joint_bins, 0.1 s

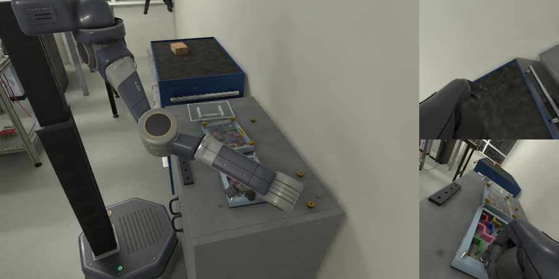R joints -106 -66 107 22 105 -107 -122, 354 -534 38, 0 26 -97, 32 92 24, 0, tips 21 44 80, 17 48 125, 6 43 75, -10 40 67, -22 39 60. L joints 80 93 -46 114 90 -98 34, 398 310 383, 0 0 -100, -100 0 0, 96, tips 15 12 123, 21 -106 124, 4 -106 125, -13 -107 122, -28 -104 102. Torso joints 690. Base. Camera 17 -979 643, 36 72 -60, 90 -45 0

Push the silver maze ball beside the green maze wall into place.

132 129 127 133 127 127 129 0 128 128 128 128 128 128 128 128 128 128 128 128 128 128 128 128 128 128 128 128 128 128 255 128 128 128 128 128 128 128 128 128 128 128 128 128 128 128 128 128 128 128
